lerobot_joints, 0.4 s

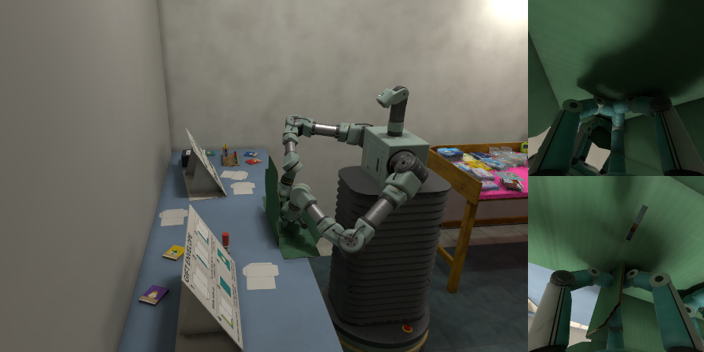R joints 98 24 -117 109 -132 78 167, 512 -101 13, 30 -3 -95, 12 99 1, 0, tips 0 -12 130, 4 3 131, -6 3 132. L joints 46 24 -48 107 -150 103 87, 485 10 7, 14 -52 -84, 56 74 -36, 0, tips 0 4 131, 1 -6 131, -9 -1 132. Torso joints 255. Base. Camera 789 1516 896, -12 -91 -40, -99 13 0
{"right_j1.pos": 98.1, "right_j2.pos": 24.1, "right_j3.pos": -117.2, "right_j4.pos": 109.4, "right_j5.pos": -132.2, "right_j6.pos": 78.1, "right_j7.pos": 166.7, "right_grip.pos": 0, "right_thumb_x.pos": 0.0, "right_thumb_y.pos": -12.4, "right_thumb_z.pos": 129.9, "right_index_x.pos": 4.4, "right_index_y.pos": 2.9, "right_index_z.pos": 131.4, "right_middle_x.pos": -6.1, "right_middle_y.pos": 2.9, "right_middle_z.pos": 131.7, "left_j1.pos": 46.3, "left_j2.pos": 23.6, "left_j3.pos": -48.3, "left_j4.pos": 107.3, "left_j5.pos": -149.7, "left_j6.pos": 102.6, "left_j7.pos": 87.1, "left_grip.pos": 0, "left_thumb_x.pos": 0.0, "left_thumb_y.pos": 3.9, "left_thumb_z.pos": 131.4, "left_index_x.pos": 0.8, "left_index_y.pos": -6.2, "left_index_z.pos": 131.3, "left_middle_x.pos": -8.7, "left_middle_y.pos": -1.1, "left_middle_z.pos": 132.3, "t1.pos": 254.6, "forward.pos": 0.0, "left.pos": 0.0, "turn_left.pos": 0.0}

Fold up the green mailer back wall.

{"right_j1.pos": 92.0, "right_j2.pos": 24.7, "right_j3.pos": -113.7, "right_j4.pos": 107.0, "right_j5.pos": -136.6, "right_j6.pos": 80.8, "right_j7.pos": 163.8, "right_grip.pos": 1, "right_thumb_x.pos": 0.0, "right_thumb_y.pos": -0.6, "right_thumb_z.pos": 123.0, "right_index_x.pos": -11.4, "right_index_y.pos": -6.9, "right_index_z.pos": 116.4, "right_middle_x.pos": 11.6, "right_middle_y.pos": -6.7, "right_middle_z.pos": 116.1, "left_j1.pos": 44.9, "left_j2.pos": 23.3, "left_j3.pos": -47.9, "left_j4.pos": 105.2, "left_j5.pos": -148.6, "left_j6.pos": 101.2, "left_j7.pos": 85.8, "left_grip.pos": 5, "left_thumb_x.pos": 0.0, "left_thumb_y.pos": -6.6, "left_thumb_z.pos": 121.6, "left_index_x.pos": -12.8, "left_index_y.pos": 7.3, "left_index_z.pos": 115.5, "left_middle_x.pos": 12.0, "left_middle_y.pos": 7.3, "left_middle_z.pos": 115.2, "t1.pos": 254.7, "forward.pos": 0.1, "left.pos": 0.1, "turn_left.pos": 0.0}
